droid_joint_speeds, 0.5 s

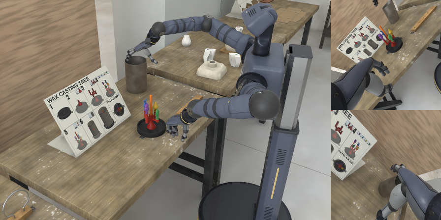R joints 103 35 -94 86 -110 78 -120, 650 -177 1050, -6 -3 -100, 99 -13 -5, 96, tips 15 -36 106, 21 129 107, 4 130 108, -12 131 104, -31 125 83. L joints 23 118 -38 143 93 -25 5, 340 301 962, 1 0 -100, -82 57 -1, 30, tips 15 -24 124, 24 -69 126, 6 -70 125, -10 -41 66, -21 -39 60. Torso joints 660. Base. Camera 94 1525 1887, 21 -82 -54, -97 -25 0

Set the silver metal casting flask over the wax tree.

[-0.10, 0.10, 0.06, -0.48, 0.19, -0.23, -0.69, 0.00, 0.000, 0.000, 0.000, 0.000, 0.000, 0.000, 0.000, 0.000, 0.000, 0.000, 0.000, 0.000, 0.000, 0.000, 0.000, 0.00, 0.00, 0.00, 0.00, 0.00, 0.00, 0.00, 0.68, 0.000, 0.000, 0.000, 0.000, 0.000, 0.000, 0.000, 0.000, 0.000, 0.000, 0.000, 0.000, 0.000, 0.000, 0.000, 0.000, 0.000, 0.000, 0.000]
